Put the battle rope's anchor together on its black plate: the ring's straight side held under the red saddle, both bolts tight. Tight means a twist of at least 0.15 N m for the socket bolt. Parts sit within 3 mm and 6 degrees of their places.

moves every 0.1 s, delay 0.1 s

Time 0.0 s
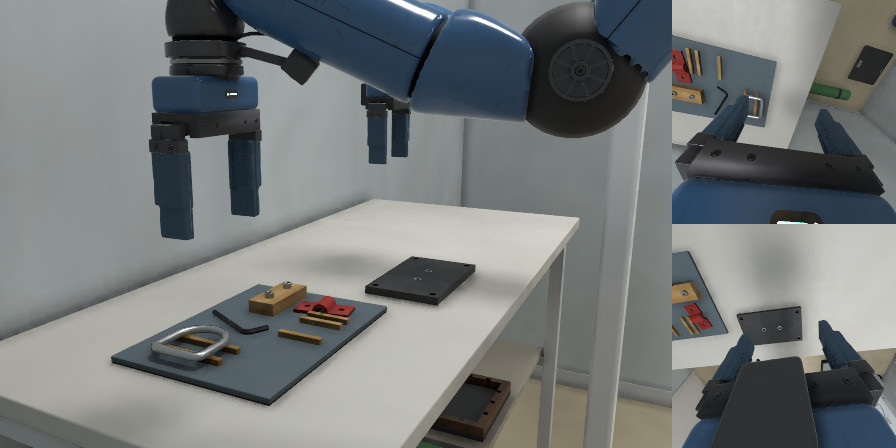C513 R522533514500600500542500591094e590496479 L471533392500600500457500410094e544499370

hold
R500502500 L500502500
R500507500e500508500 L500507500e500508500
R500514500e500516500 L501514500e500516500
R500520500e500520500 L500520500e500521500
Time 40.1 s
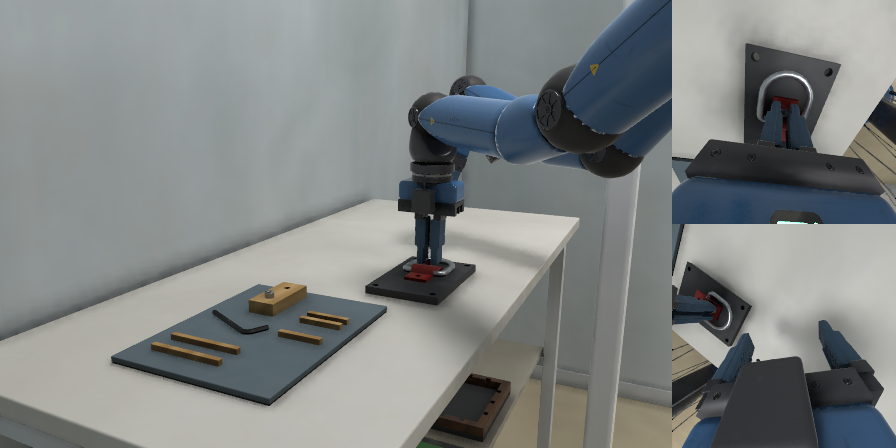C513 R543560547464589471474520595094e608526499 L538573498500600501588500453012e567508424

hold
L502500499499501500514
hold
hold
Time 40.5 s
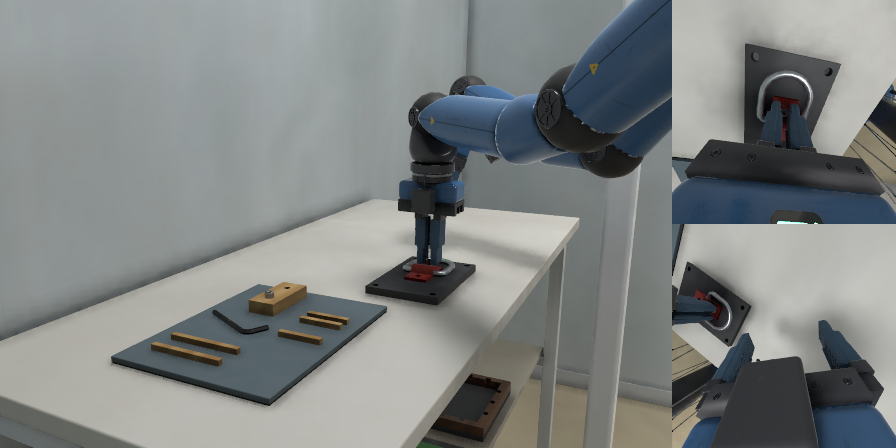C513 R543560547464589471474520595094e608526499 L538573498500600500588500452012e567508424

hold
hold
L500500500
L499500500
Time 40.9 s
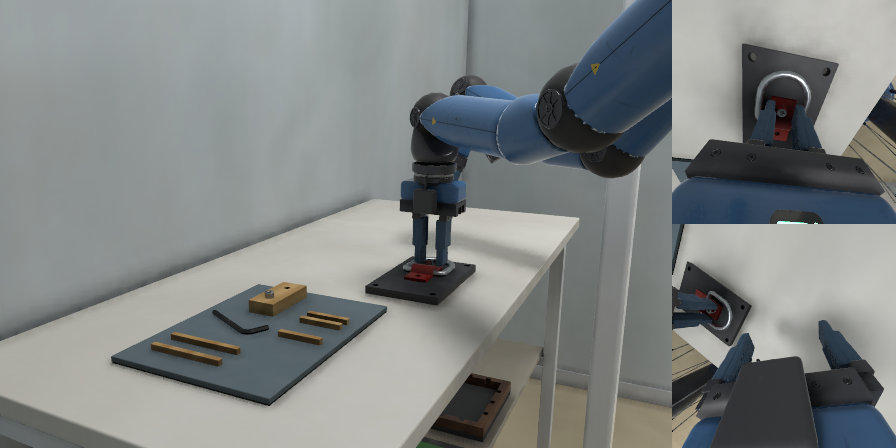C513 R543560547464589471474520595094e608526499 L538573498500600500588500452026e567508424

hold
hold
hold
hold
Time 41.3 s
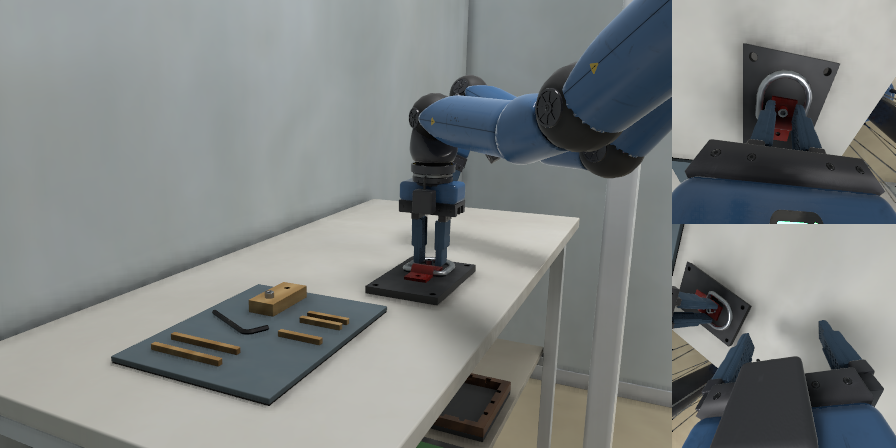C513 R543560547464589471474520595094e608526499 L538573498500600500588500452026e567508424

L500497500
L500494500
L500490499
L499486498
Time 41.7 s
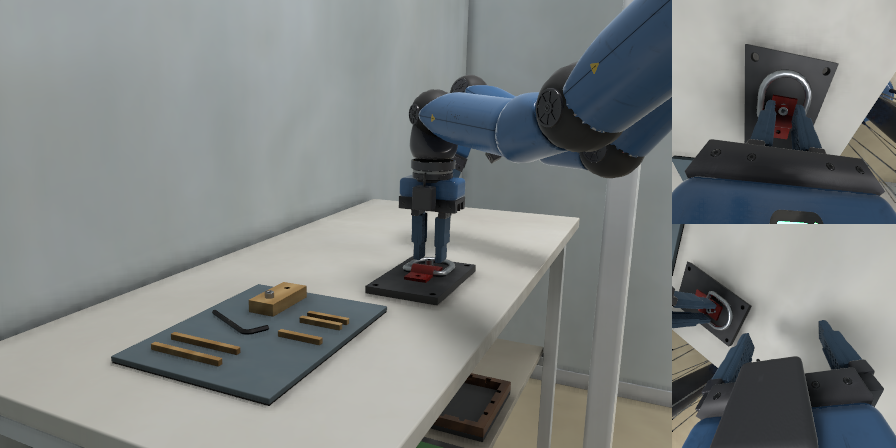C513 R543560547464589471474520595094e608526499 L538571498500600500588500452026e567508424

L494483497
L488484493
L481489488
L476496483
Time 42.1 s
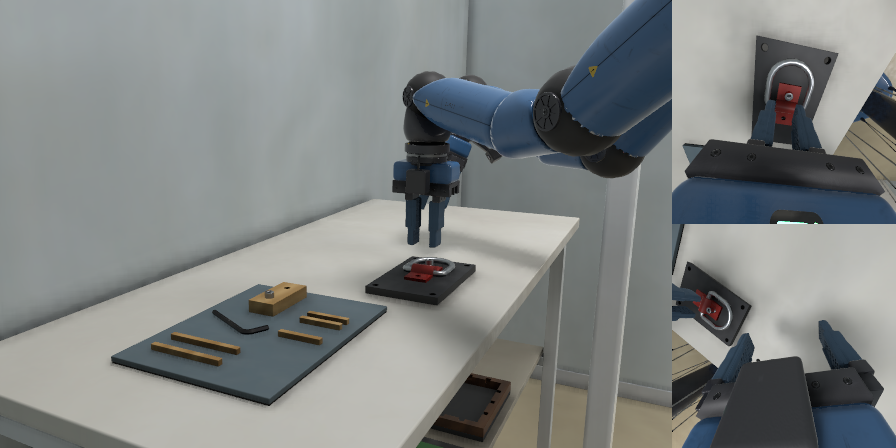C513 R543560547464589471474520595094e608526499 L533564495500600500588500452026e565509422

L471499480
L470500479
L470499480
L470499480
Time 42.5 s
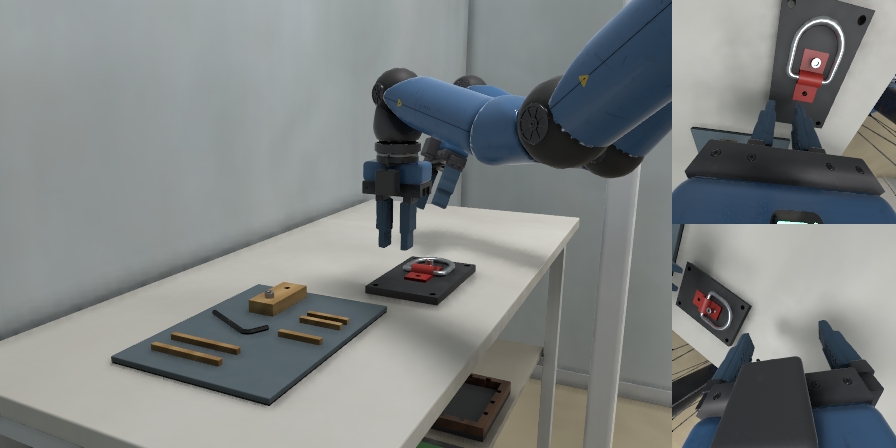C513 R543560546464589471474520595094e608526499 L520564486500600500588500452026e559512417

L470500479
L471501479
L469500479
L467500479
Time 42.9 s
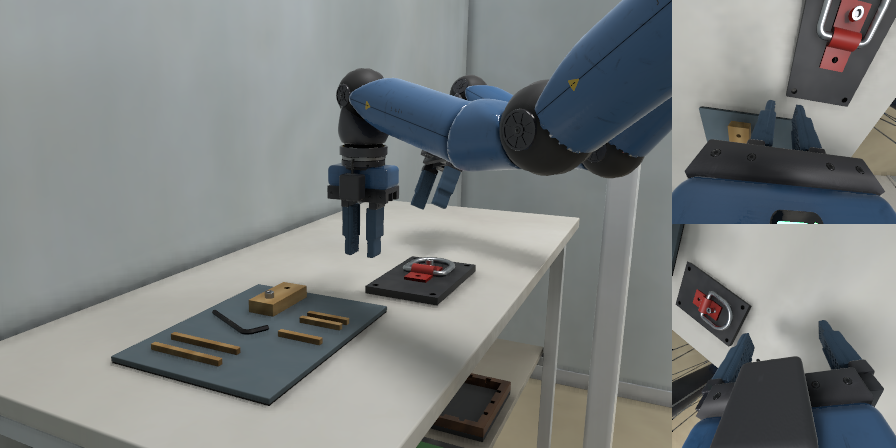C513 R543560547464589471474520595094e608526499 L506564476500600500588500452026e553512412

L467500479
L467499479
L468500479
L470501479
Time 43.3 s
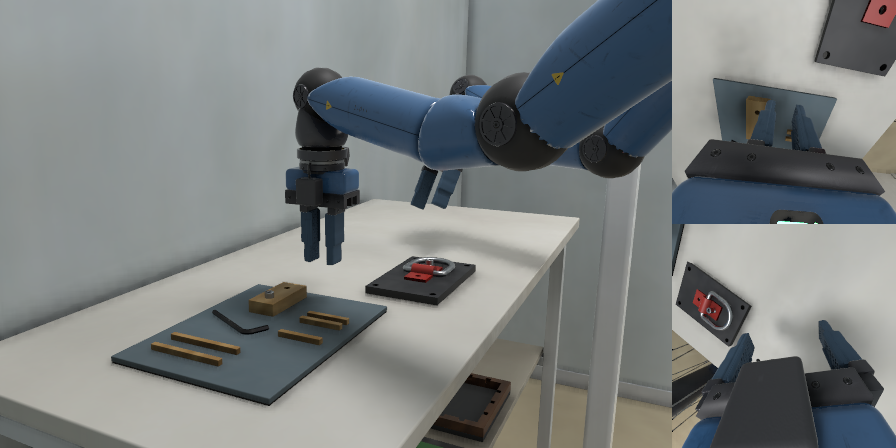C513 R543560547464589471474520595094e608526499 L491564467500600500588500452026e545510408

L472500481
L473499483
L476500485
L481502489
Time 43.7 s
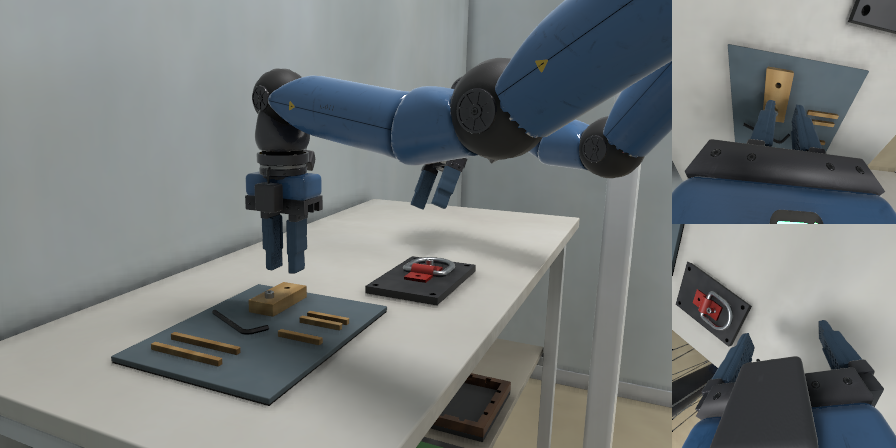C513 R543560546464589471474520595094e608526499 L480564460500600500588500452026e540507406

L490507493
L496509497
L499509499
L499505500
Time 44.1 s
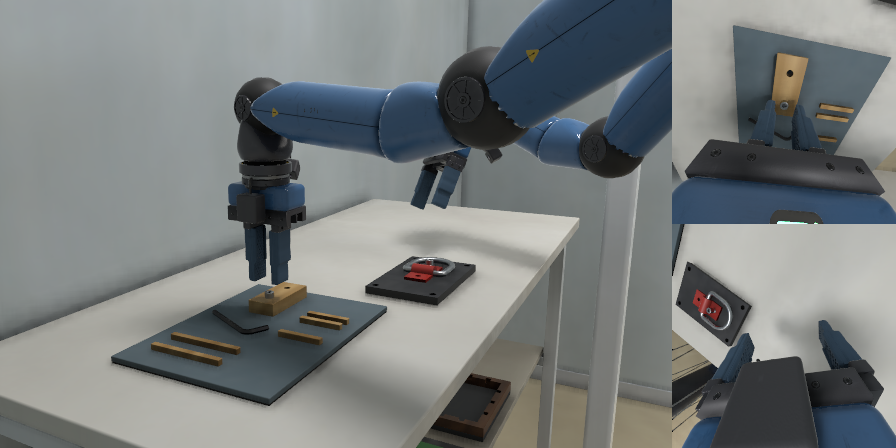C513 R543560547464589471474520595094e608526499 L476568457500600500588500452026e537505405

hold
hold
hold
L501501500
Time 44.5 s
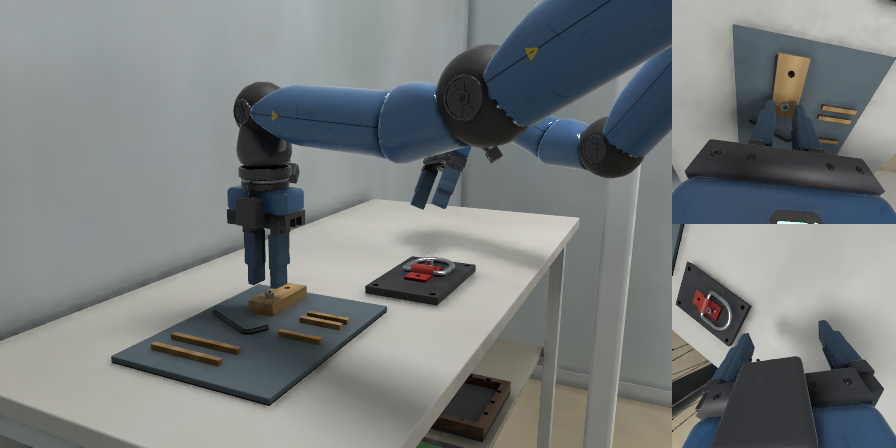C513 R543560547464589471474520595094e608526499 L476569457500600500588500452026e536504405

L501503500500500500503
L501505500
L501506500500500500497
L501506499
